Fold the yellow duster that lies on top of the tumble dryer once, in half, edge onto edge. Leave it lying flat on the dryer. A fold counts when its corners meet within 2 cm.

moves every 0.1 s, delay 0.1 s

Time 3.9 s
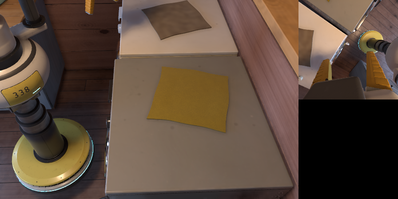C550 R453638488500600500432500427111e381511442

hold
R509501490500494500500
R523503473500486500495
R534504461500480500500
R536504459500478500493
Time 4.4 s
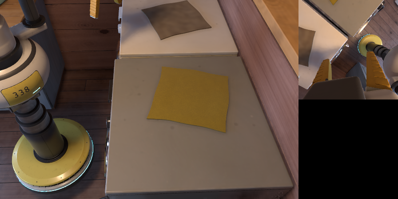C550 R459639481500600500442500418111e383511441

R537504459500478500500
R537505458499478499497
R537505458499478499500
R536505459499478499500
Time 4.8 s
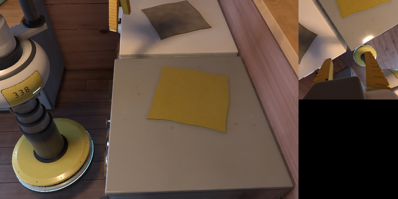C550 R474641463500600501471501404101e391513439

R537505459499478499500
R538506458499478499495
R536506460499478499500
R536506459499478499500
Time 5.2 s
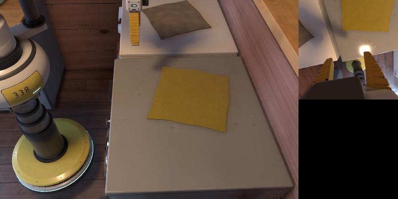C550 R489643446500600501503501400096e401517435

R536506459499478499500
R537506458499478499495
R537507459499478499500
R537508459499478499500
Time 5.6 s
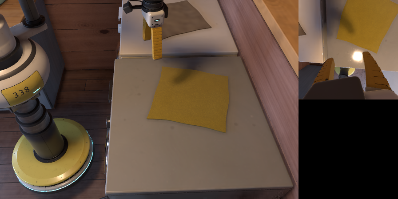C550 R504645429500600501535501406092e412523430

R536508460499478499500
R536508460499478499500
R537509459499478499500
R536510460499479499500
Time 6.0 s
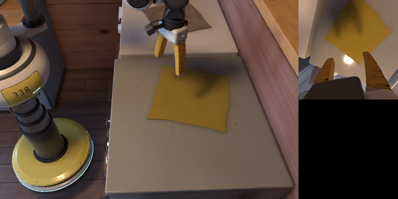C550 R519649412499600501563501422092e424532423

R536510460499478499500
R535511460499478499500
R535512461500478499500
R536513460500478499500
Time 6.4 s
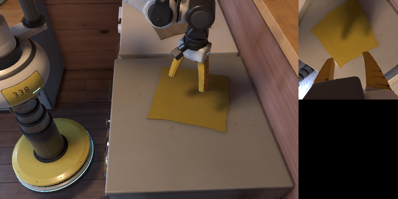C550 R534653395499600500584501446092e434545415

R536515460499478498500
R535517462499479498500
R526513472500484499500
R514507486500492499500
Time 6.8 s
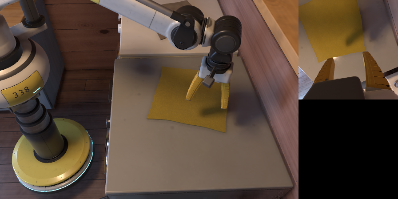C550 R548659378499600500597501475092e444564407

hold
hold
hold
hold
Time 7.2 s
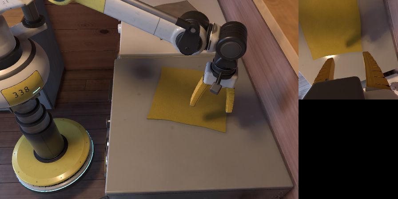C550 R550660376500600500598500478092e446570405

R500514502500500500491
R500529502500499500483
R502537502
R501535502500499500500
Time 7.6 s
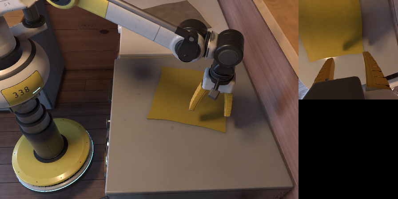C550 R550668377500600500598500479091e447573405

R500537502
R501538501
R501533500
R500525500
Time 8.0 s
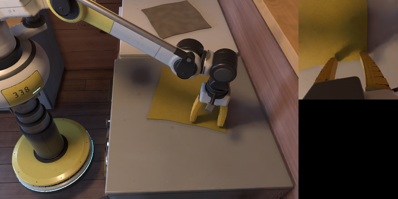C550 R550684378500600500598500480075e450583405

R499517500
R500520500
R501522500500500501500
R501524500
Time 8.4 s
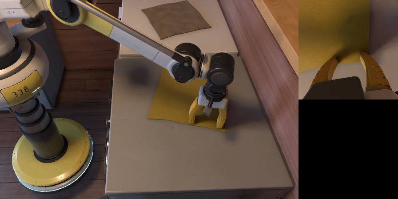C550 R550686378501600500598499480076e450585405

R501524500500500502494
hold
R502522499
hold
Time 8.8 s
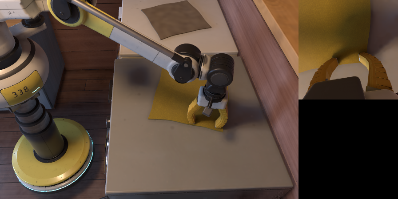C550 R550687378500600500598500480071e450586405

hold
hold
R501510499500500500490
R500503499500500500490
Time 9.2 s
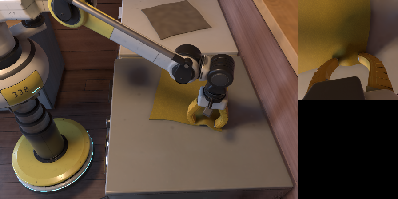C550 R550687378500600500598500480064e450587405

R499504500500500500490
R497506500500500500490
R496507500500500501490
R495508500500500501490
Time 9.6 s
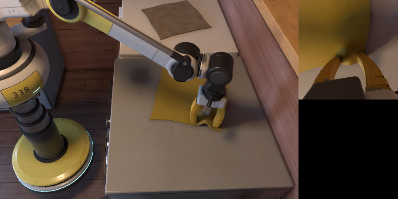C550 R549685378501600500598499480053e450583405

R497508500
R497508500
hold
R499505500
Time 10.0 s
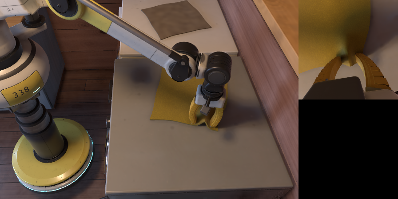C550 R548685378501600500598499480048e449581405

R499496500
R499486500500503501509
R499479499501518501500
R498478499502534501500
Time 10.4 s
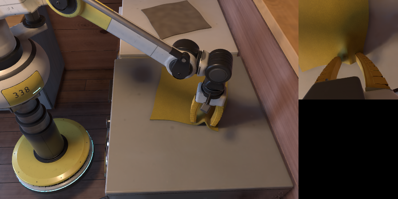C550 R548682378500600500597500475049e449579405

R499486498503542500500
R500493498503545500500
R500498498502544501500
R500500499503545502500
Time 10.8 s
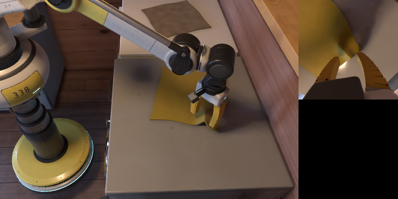C550 R547676377501600504565502424059e447575404

R500503501503545502500
R500505501503543502500
R500508502503541502500
R500510501503536502500
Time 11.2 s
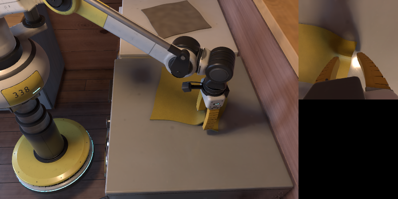C550 R547678378502600507507507400059e447576403

R500513501502523502500
R501514502
R501513503
R501511504500500500487
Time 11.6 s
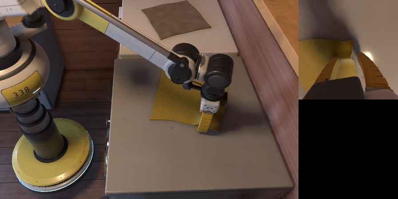C550 R548683378502600509479509403059e448579403

R501508506
R502504507500499500474
R502502508
R502501509501500500460
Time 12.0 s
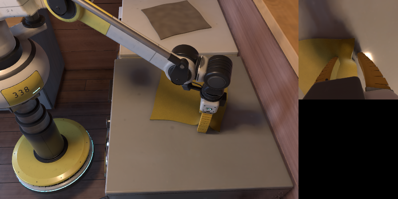C550 R548685380502600508480508402061e449581403

R502500508
R501498505501500500460
R500497502
R500497501500500500460
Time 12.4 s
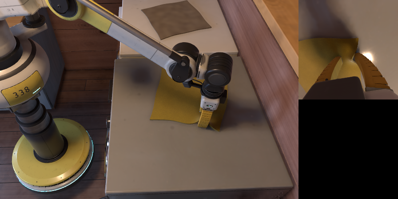C550 R548685383502600509479509403030e449581404

R500499500500500500480
R500500499
R500501498
R500499500499500500500
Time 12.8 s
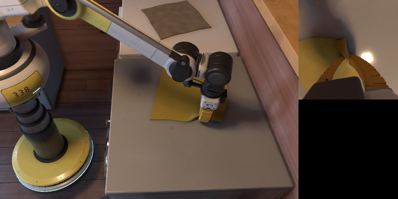C550 R548684382502600509479509403001e449580404

R503493507493500501500
R505485514487500502500
R508481522486499503500
R509482523489500502500
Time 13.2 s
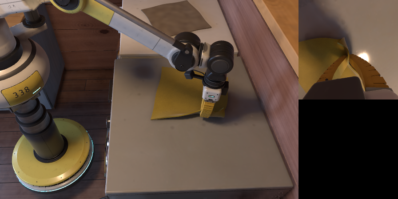C550 R550680386500600497479497402001e449578408

R506490515494500501500
R502496506
hold
hold
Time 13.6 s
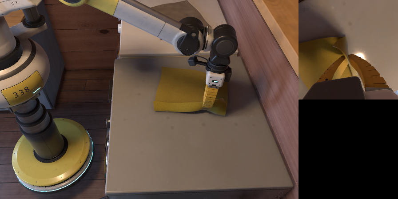C550 R552676391498599490480490403001e450577415

hold
R500500500
hold
hold
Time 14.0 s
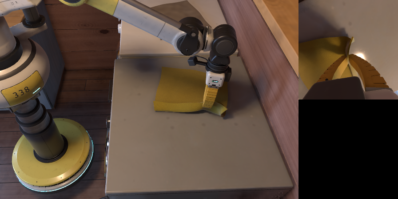C550 R552676391498599490480490403001e450577415

R505494516
R510487532
R512485544502500500500
R511488546504500499500
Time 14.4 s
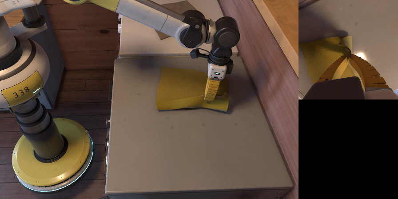C550 R554673400498599490480490403001e451577418

R511492546505500499500
R511496547505500499500
R510504544505500499500
R509510541505500498500
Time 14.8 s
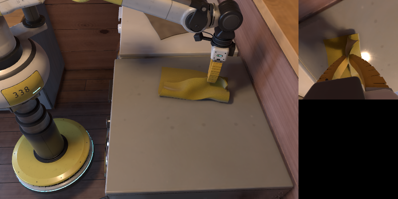C550 R559670419499600496480496402001e452579425

R508518535
R507523529501500498500
R506525520501500496500
R504523511501500495500
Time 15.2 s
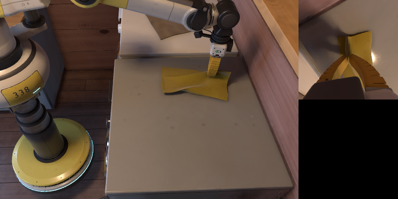C550 R562678433501600499479500402001e454587431

R502517503501500496500
R501512500500500497535
R500507500
R500503500
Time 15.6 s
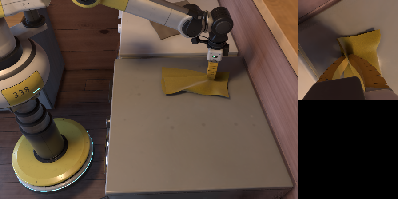C550 R563684435507600500479501402001e454587432

hold
hold
hold
R500502500500500500515
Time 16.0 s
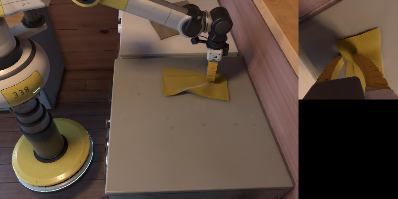C550 R563684435507600500479501402034e454587432

R501499502
R501493504501500500505
R501483503
R498473501500498500503
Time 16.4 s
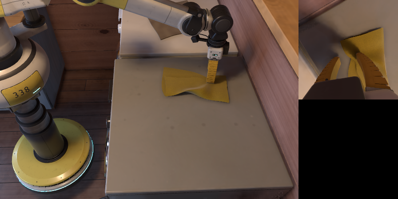C550 R564682436507600500479502402055e454586432

R490472498499487500500
R481477496498475500500
R475483495498470500500
R473486495498469500505
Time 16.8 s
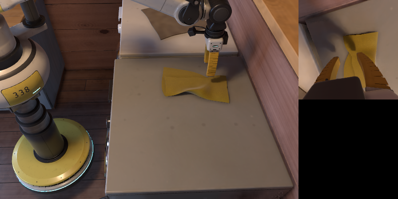C550 R558672435508600500503500400059e451574432

R472489495497468500500
R471491495497468500500
R470494496497469501500
R469495495498469501505
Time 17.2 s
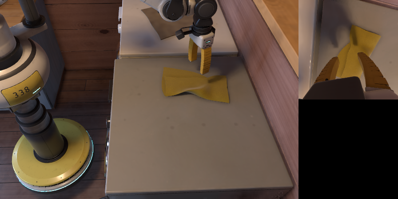C550 R546668433509600500547496412064e444558431

R470496495498469501500
R470497496497469500500
R470499496497469500500
R470499496497470501500
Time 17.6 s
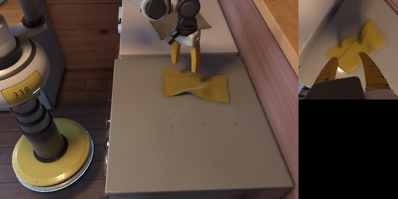C550 R533666432509600500581492442069e437547430

R470500496498470501500
R470501497498469501500
R470501496497469501500
R472501496497471500500
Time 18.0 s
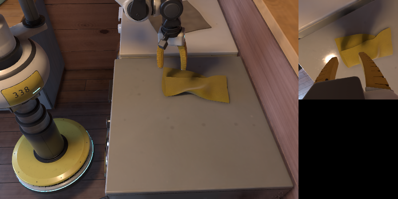C550 R520666430509600501598491484070e431539429

R482501498499482500500
R493500500500493501500
hold
R501500500
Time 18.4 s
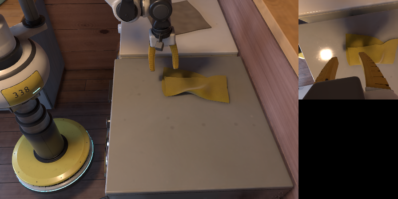C550 R514666429509600501599491506070e427535429

R502502499500501500487
R508512497500499502500
R513523494499497503482
R514531494499496504500
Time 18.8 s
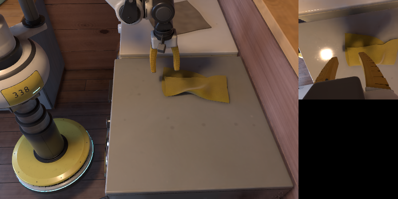C550 R516669429507600501599493507063e429537429

R510532496500496503500
R505529498
R503526499500499501493
R502517500
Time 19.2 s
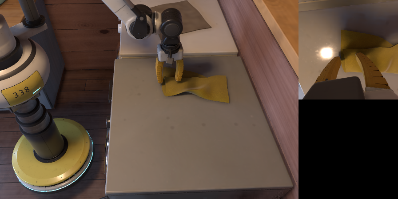C550 R520682427504600501599496512048e438548428

R503508501500500500492
R504505500
R505505500500500500490
R505505501500500501500
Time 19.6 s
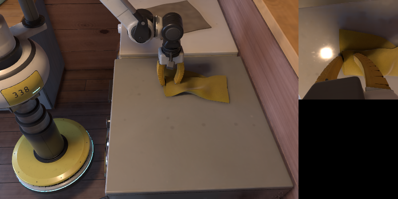C550 R521685427504600501599496512035e440552428

R505505501499500503490
R506504501499500506500
R506503501499500508490
R505502500
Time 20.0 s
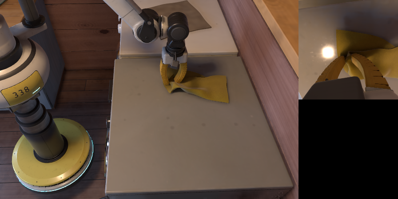C550 R523685427499600500599501512017e442554428

R503501500500500502493
R501501500500500498500
R501502500501501495500
R500501500501501494500
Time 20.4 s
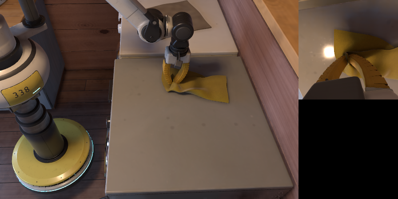C550 R524685427498600500599502512005e443556428

R499501500501500495500
R499502500
R499500501500500499500
R498495505500500496500
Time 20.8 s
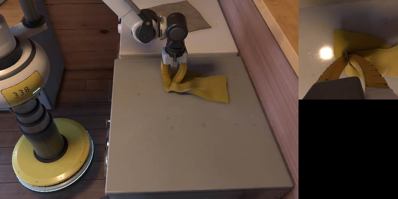C550 R524685427504600501599496512005e442554428

R496489509501500493500
R496490508
R498495503500500498500
R501500500
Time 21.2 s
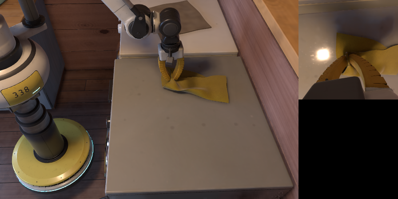C550 R523682430510599501599490511005e439549429

hold
hold
R497491506500504500500
R495483512500508500500
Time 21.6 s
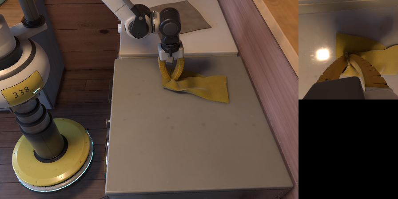C550 R523681430510599501599490511005e438549429

R493485516500510500500
R493494516500511500500
R494505516500510500500
R494512514500509500500
